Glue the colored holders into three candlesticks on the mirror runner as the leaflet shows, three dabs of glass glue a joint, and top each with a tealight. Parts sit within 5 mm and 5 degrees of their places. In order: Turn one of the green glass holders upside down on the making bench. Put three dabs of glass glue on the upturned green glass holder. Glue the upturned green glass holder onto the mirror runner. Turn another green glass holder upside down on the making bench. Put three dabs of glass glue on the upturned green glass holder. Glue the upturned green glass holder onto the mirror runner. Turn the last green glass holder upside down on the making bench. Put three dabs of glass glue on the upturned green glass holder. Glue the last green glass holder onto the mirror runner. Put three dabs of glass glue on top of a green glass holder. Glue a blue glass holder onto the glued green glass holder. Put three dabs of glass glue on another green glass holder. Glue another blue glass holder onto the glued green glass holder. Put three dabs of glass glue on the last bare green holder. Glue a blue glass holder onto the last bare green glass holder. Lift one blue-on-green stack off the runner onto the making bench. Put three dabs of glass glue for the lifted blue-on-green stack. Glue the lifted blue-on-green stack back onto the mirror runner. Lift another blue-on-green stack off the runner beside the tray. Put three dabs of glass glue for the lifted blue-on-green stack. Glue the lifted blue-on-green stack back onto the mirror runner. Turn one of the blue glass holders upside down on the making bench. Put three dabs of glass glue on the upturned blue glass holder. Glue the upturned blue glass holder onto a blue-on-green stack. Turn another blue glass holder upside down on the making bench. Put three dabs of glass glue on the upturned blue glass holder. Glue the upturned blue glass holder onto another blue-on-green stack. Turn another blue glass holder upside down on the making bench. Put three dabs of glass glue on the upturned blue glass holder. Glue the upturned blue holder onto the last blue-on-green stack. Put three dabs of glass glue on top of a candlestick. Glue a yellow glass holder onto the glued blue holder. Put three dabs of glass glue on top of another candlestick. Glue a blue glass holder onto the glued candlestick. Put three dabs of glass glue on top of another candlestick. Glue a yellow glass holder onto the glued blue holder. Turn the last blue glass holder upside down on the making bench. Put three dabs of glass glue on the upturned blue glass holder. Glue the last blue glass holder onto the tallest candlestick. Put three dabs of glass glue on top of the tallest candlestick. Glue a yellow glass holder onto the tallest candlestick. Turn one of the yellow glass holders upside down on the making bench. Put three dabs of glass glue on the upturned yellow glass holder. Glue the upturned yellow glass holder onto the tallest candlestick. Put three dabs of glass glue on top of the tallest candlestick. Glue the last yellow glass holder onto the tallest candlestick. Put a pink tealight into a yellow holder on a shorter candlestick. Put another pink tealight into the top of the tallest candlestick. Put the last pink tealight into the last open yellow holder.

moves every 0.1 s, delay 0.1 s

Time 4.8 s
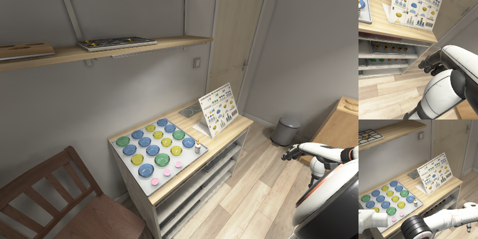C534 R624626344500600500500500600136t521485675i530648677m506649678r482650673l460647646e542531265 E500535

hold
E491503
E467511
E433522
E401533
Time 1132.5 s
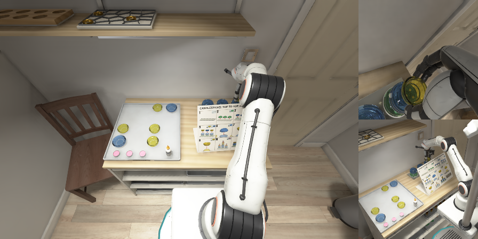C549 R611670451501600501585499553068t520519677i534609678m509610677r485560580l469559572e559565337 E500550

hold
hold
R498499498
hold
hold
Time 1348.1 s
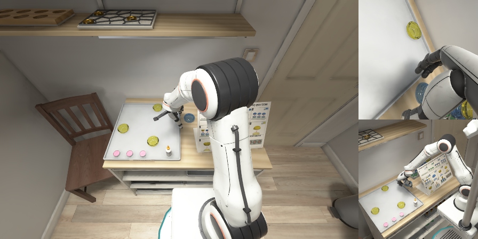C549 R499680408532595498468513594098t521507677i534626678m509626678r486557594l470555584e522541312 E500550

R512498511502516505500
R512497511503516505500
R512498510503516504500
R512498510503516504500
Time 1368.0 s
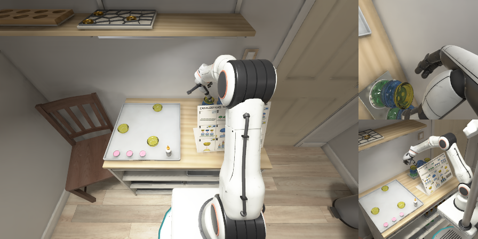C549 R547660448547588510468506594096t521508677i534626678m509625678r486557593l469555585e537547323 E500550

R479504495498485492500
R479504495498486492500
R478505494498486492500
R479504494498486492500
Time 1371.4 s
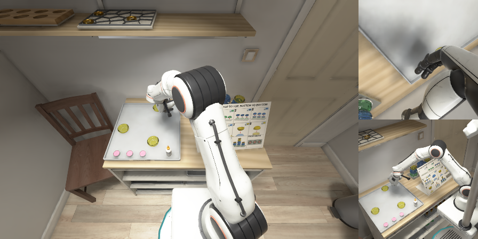C549 R495669432567545559435574517091t522510677i534623678m509622678r486557593l469555585e511550320 E500550

R485497483498497489500t500510500i500489500m500495500
R481496479498496486500t500508500i500495500m500495500
R479496475497496484500t500502500i500497500
R477494471498498483500t500503500
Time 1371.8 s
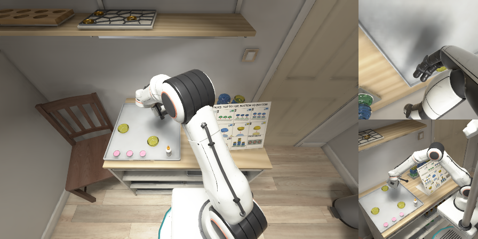C549 R488667425571535561448585511068t522522677i534610678m509612678r486557593l469555585e506552318 E500550

R477492469499499482500t500502499i500497499m500498499l501500499
R478490465499500482500t500501500i500499500m500499500l501500500
R479488462499501483500t499500500
R480487460500503483500i500501500
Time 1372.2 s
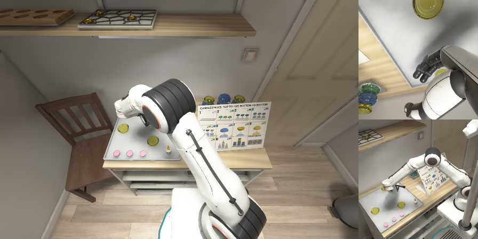C549 R478663411576517563472596508065t522523677i534609678m509609678r486557593l470555584e495555315 E500550

R479487458501504483500
R479488455501504484500
R481489452501504484500
R483491450501504485500t501500500
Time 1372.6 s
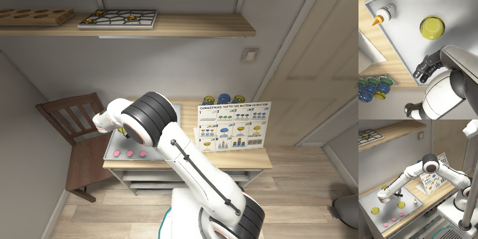C549 R469657393580499560495599509065t521523677i534609678m509609678r486557593l470555585e485560309 E500550

R485493450501504485500
R488494449500504485500
R489496447499503485500
R491497449497501485500
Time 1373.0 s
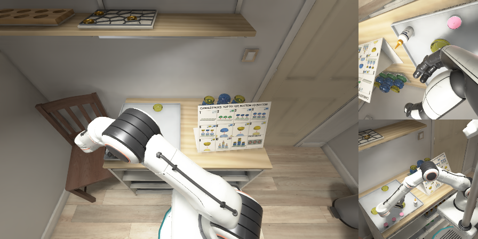C549 R462653371580482557517598508065t522523677i534609678m509609678r486557593l470555585e475565301 E500550

R494499451495500485500
R497500458493499485500
R500502464492498485500
R503503472491497486500
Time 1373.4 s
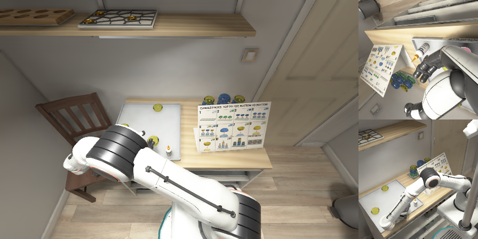C549 R459652352573470561537593500065t522523677i534609678m509609678r486557593l470555585e469569293 E500550

R506504478490496487500
R508505484489496488500
R508505488489495489500
R508506492488495489500
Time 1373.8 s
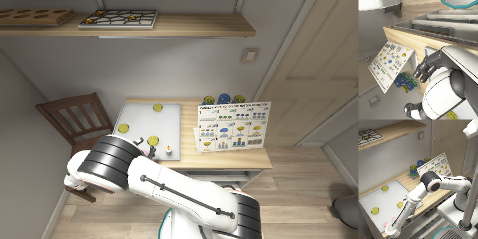C549 R461654343562468571555583490065t522523677i534609678m509609678r486557593l470555585e466571288 E500550

R508506494488495490500
R509507496488495490500
R509507497487494490500
R510507498487494491500
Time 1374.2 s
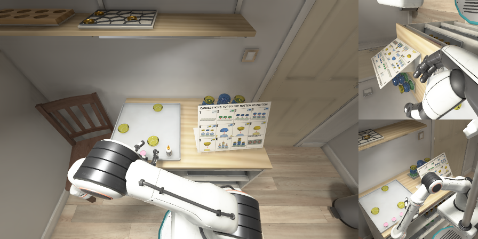C549 R463658342551473582569570481065t522523677i534609678m509609678r486557593l470555585e465571285 E500550

R511508499487495491500
R511509500487495491500
R510509501487494491500
R511509501486494491500
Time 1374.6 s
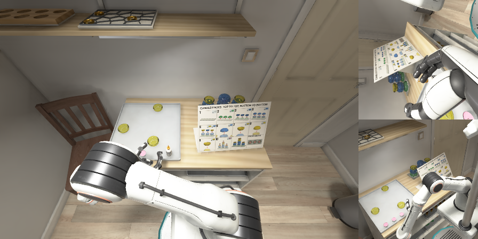C549 R467662342539484590580555475065t522523677i534609678m509609678r486557593l470555585e466570283 E500550

R511510501486495491500
R510510500487495492500
R511511499487495492500
R513511499486494491500
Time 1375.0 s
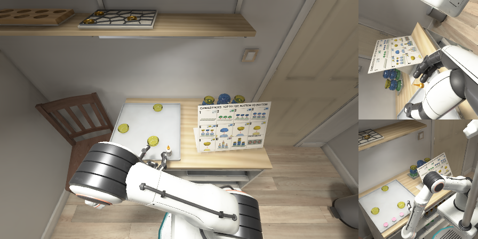C549 R470668342530498595588538473065t522523677i534609678m509609678r486557593l470555585e466569282 E500550

R514512499485494491500
R514512498486495492500
R514513498486495492500
R515513499486495492500
